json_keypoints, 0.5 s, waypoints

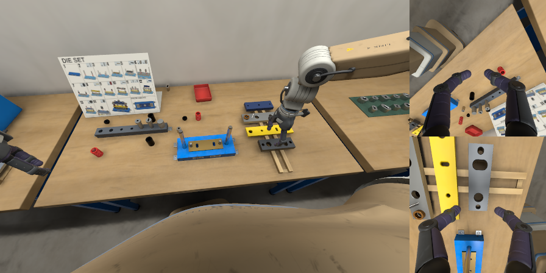R 342 -379 107, -2 -7 -100, -99 12 1, 65, tips 0 -41 146, 0 41 147. L 327 397 235, 0 0 -100, 71 71 0, 24, tips 0 20 146, 0 -20 147. Base. Head -13 56. Camera 88 -16 598, 54 -13 -83, -23 -97 0
{"right": {"points": [344.0, -370.2, 226.2, 384.2, -384.4, 106.2, 299.7, -373.9, 106.9], "thumb": [0.0, -41.2, 145.8], "index": [0.0, 40.5, 146.8]}, "left": {"points": [327.1, 396.9, 355.5, 342.9, 412.6, 235.5, 311.6, 381.4, 235.5], "thumb": [0.0, 20.5, 145.9], "index": [0.0, -20.3, 146.6]}, "base": [0.0, 0.0, 0.000], "head": [-0.229, 0.983]}

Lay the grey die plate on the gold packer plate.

{"right": {"points": [332.5, -416.3, 186.6, 373.8, -431.7, 67.1, 288.9, -421.2, 67.0], "thumb": [0.0, -41.3, 145.8], "index": [0.0, 41.3, 146.6]}, "left": {"points": [327.0, 396.1, 355.6, 343.0, 412.1, 235.7, 311.5, 380.6, 235.5], "thumb": [0.0, 21.0, 145.9], "index": [0.0, -21.1, 146.7]}, "base": [-0.1, 0.0, 0.000]}
